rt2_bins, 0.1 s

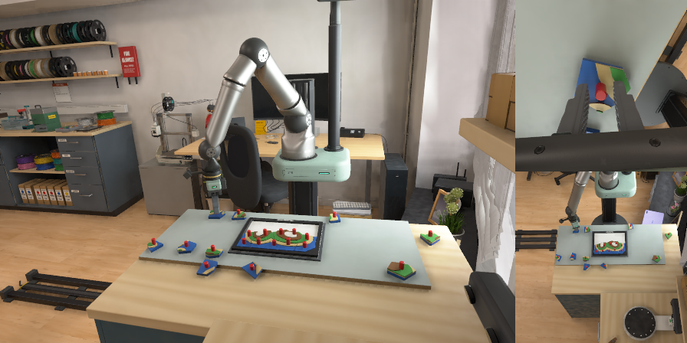R 398 -264 41, 0 0 -100, -91 -42 0, 24. Base. Camera 1441 170 544, -92 -24 -31, -23 97 -6

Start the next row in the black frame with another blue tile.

0 128 128 128 128 128 128 254 128 128 128
